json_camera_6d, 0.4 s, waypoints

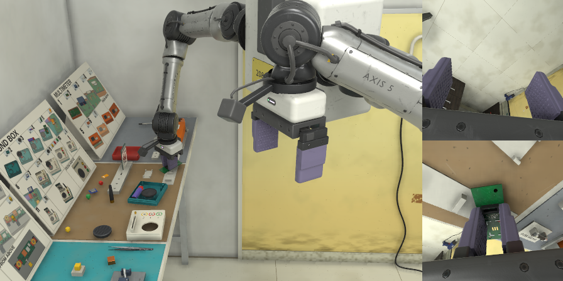R -148 82 1772, 3 82 57, -71 -38 59, 20. L 105 21 693, 2 91 42, -46 -37 81, 94. Base. Camera 847, -2 -91 -42
{"right": {"position": [-0.148, 0.082, 1.772], "rotation": [-0.704, 0.419, -0.573, -0.710, -0.381, 0.593], "gripper": 0.020}, "left": {"position": [0.105, 0.021, 0.693], "rotation": [-0.890, 0.212, -0.404, -0.455, -0.368, 0.810], "gripper": 0.094}, "base": [0.000, 0.000, 0.000]}

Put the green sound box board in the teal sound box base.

{"right": {"position": [-0.150, 0.078, 1.762], "rotation": [-0.735, 0.396, -0.551, -0.678, -0.395, 0.621], "gripper": 0.010}, "left": {"position": [0.105, 0.021, 0.693], "rotation": [-0.890, 0.212, -0.403, -0.455, -0.368, 0.811], "gripper": 0.094}, "base": [0.000, 0.000, 0.000]}
